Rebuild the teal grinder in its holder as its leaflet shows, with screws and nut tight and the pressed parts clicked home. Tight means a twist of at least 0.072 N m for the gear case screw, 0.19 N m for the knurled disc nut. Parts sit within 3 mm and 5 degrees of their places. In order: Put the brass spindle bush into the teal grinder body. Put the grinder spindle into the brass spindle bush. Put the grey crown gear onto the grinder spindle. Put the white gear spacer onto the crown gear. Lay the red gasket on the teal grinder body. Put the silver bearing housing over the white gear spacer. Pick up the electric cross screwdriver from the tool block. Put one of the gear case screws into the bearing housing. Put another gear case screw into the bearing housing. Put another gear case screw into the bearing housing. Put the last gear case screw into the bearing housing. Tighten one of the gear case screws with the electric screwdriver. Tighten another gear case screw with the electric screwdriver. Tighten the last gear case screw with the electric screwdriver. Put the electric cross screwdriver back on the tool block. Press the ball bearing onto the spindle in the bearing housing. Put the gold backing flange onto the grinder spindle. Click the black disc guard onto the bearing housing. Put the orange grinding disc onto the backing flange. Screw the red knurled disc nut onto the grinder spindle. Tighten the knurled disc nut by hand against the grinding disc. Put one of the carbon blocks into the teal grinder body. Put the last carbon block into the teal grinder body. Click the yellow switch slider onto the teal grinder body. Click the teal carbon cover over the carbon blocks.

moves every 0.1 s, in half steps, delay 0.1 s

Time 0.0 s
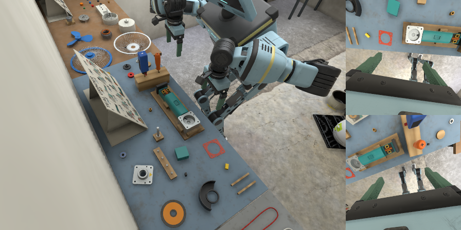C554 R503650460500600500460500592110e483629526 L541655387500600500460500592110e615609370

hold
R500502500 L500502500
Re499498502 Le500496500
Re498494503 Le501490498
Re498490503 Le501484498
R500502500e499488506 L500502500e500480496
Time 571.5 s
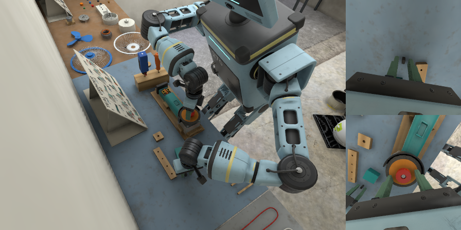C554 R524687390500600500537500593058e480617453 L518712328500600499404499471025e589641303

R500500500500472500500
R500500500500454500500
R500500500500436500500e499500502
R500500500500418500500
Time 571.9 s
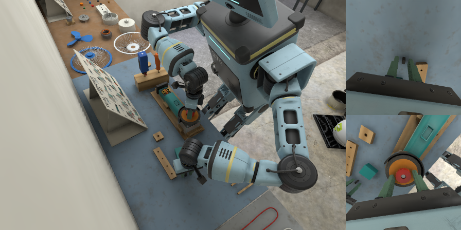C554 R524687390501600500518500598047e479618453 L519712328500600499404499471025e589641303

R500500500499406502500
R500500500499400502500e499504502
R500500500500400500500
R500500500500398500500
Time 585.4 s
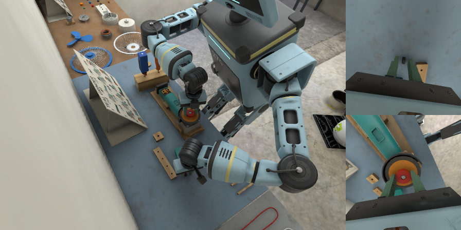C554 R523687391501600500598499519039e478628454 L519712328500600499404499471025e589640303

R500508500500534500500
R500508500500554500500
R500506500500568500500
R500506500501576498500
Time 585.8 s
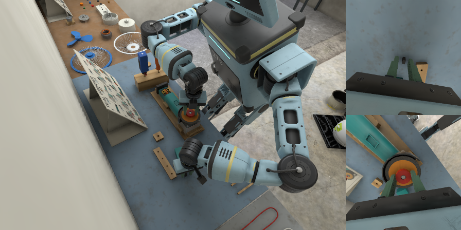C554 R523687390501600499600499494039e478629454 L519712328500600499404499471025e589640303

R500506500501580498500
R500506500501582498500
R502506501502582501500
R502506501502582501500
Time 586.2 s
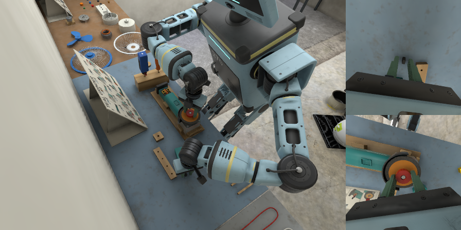C554 R523687390501600499580499440039e478630454 L519712328500600499404499471025e589640303

R500508500501582498500
R500506500501582498500
R500506500501582498500
R500506500501582498500
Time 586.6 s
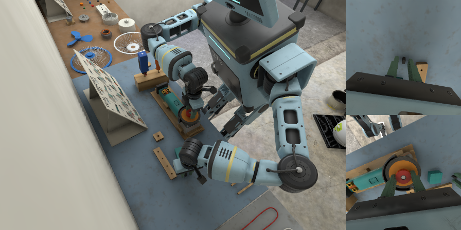C554 R523687390501600499533499405039e478632454 L519712328500600499404499471025e589640303

R499506502501582498500
R499508502500582500500
R501506503502582501500
R501506503503582499500
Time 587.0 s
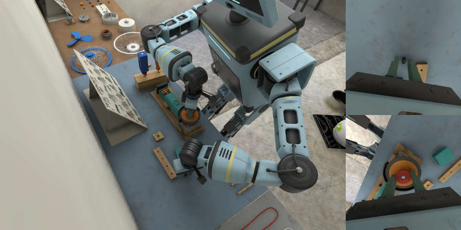C554 R523687390501600498473499404039e478634454 L519712328500600499404499471025e589640303

R500508500501582498500
R502506501501582498500
R501506503501582498500
R501506503501582498500
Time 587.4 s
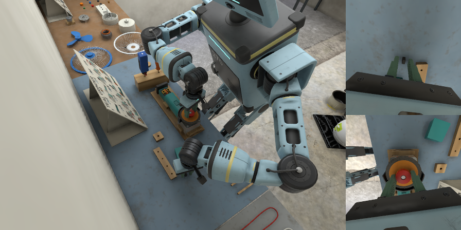C554 R523688391500600499423499436039e479636454 L519712328500600499404499471025e589640303

R502508501502582497500
R502508501504582497500
R501506503503582499500
R501506503501584498500
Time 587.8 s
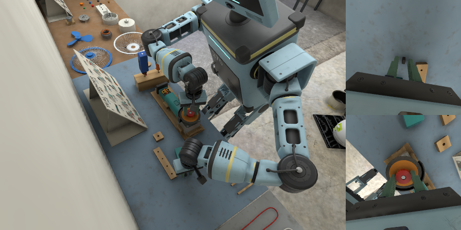C554 R523688391500600499400500491039e479639454 L519712328500600499404499471025e589640303

R501506503501582498500
R502506501501582498500
R502508501501582498500
R502506501501582498500
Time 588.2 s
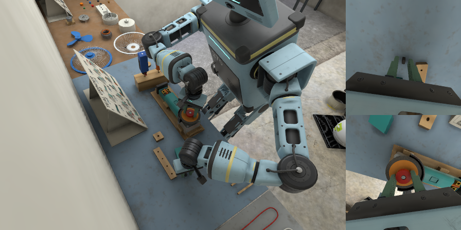C554 R523688391500600499413501549039e480642454 L519712328500600499404499471025e589640303

R502506501501580498500
R502506501501576498500
R502508501501568498500
R502506501501552498500
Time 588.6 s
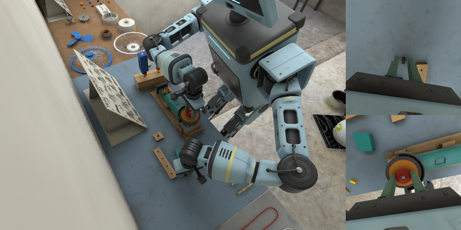C554 R523688391500600499455501589039e481646454 L519712328500600499404499471025e589640303

R502506501501536498500
R502506501500518500500
hold
hold
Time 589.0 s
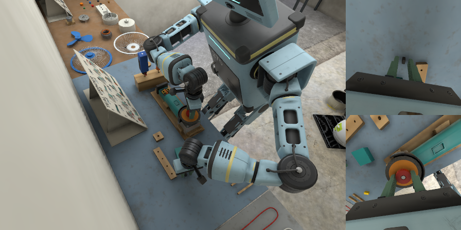C554 R523688391500600499481501598039e481647454 L518712328500600499404499471025e589640303

R502504501e497492501
R502502501501500498514
R502502501501500498509e497490501
hold
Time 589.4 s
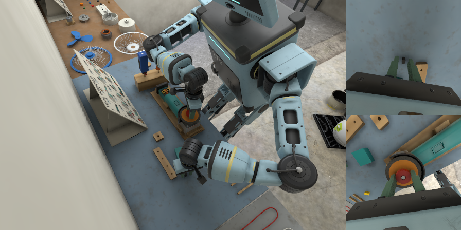C554 R523688391500600499481501598041e481646454 L518712328500600499404499471025e589640303

hold
R500500500500498500500
R500500500500488500500
R500500500500472500500
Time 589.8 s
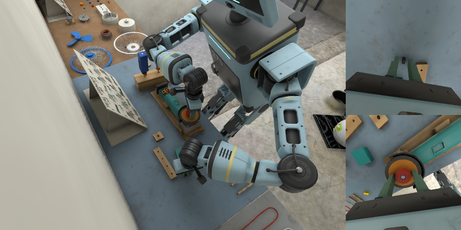C554 R524688391501600500481501598048e481645454 L519712328500600499404499471025e589640303

R500500500499452502500
R498500499499434502500
R500500500500416500500
R500500500500404500500
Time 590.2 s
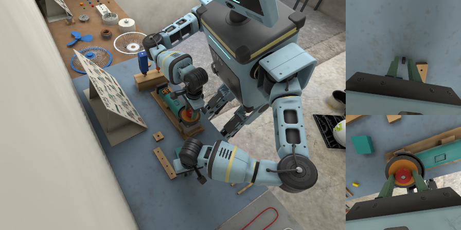C554 R524688391500600499449501586048e480644454 L519712328500600499404499471025e589640303

R500500500500398500500e496480500
R500500500500394500500
R500500500500396500500
R500500500499396502500
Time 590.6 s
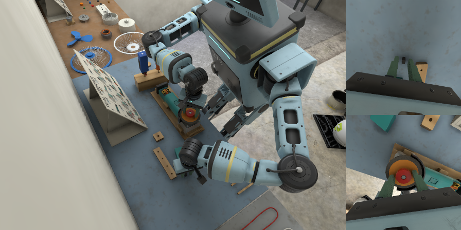C554 R523688391501600500404501529048e480640454 L518712328500600499404499471025e589640303

R500498500497396501500
R499500502500396500500
R499500502500396500500e497484501
R500500500500396500500
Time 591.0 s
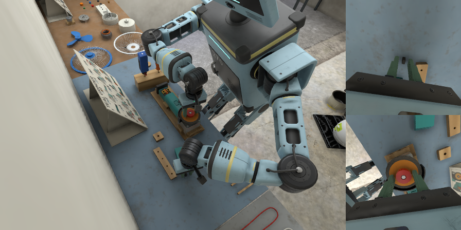C554 R523688391501600499412500453048e479638454 L519712328500600499404499471025e589640303

R500500500499396502500
R500502500499396502500
R500500500500396500500
R500500500500396500500
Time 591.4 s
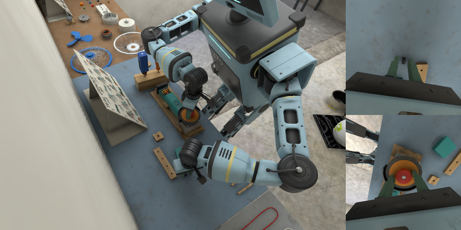C554 R523688391500600499470499405048e479636454 L519712328500600499404499471025e589640303

R501500498498396499500e498486499
R501500498497396501500
R500500500499396502500
R500500500500394500500
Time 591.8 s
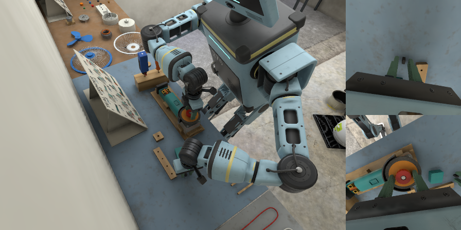C554 R523688391501600499545499411048e479634454 L519712328500600499404499471025e589640303

R500500500500396500500
R500500500499398502500
R500500500499408502500
R500500500500424500500e498490499
